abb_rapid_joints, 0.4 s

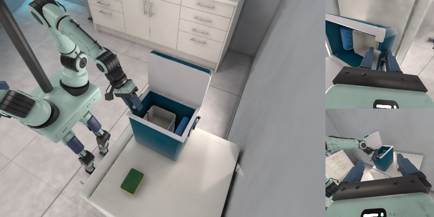R joints -4 -54 -23 126 41 61 104, 193 -252 446, 76 64 -13, 64 -77 -6, 94. L joints -84 34 -74 107 9 36 98, 439 52 218, 46 -1 -89, -89 2 -46, 36. Torso joints 341. Camera 761 -360 877, -26 55 -79, 89 45 3
T_ROB_R: MoveAbsJ [-4.2,-54.0,-23.4,125.8,40.6,60.6,103.8], vmax, fine, tool0;
T_ROB_R: g_MoveTo 94.0;
T_ROB_L: MoveAbsJ [-83.6,33.6,-73.6,107.1,9.0,36.2,97.9], vmax, fine, tool0;
T_ROB_L: g_MoveTo 35.7;
Set_torso [340.5];

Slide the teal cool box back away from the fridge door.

T_ROB_R: MoveAbsJ [-4.3,-53.9,-23.5,125.8,40.7,60.5,103.7], vmax, fine, tool0;
T_ROB_L: MoveAbsJ [-63.0,40.6,-61.4,88.4,14.2,38.8,92.3], vmax, fine, tool0;
T_ROB_L: g_MoveTo 0.0;
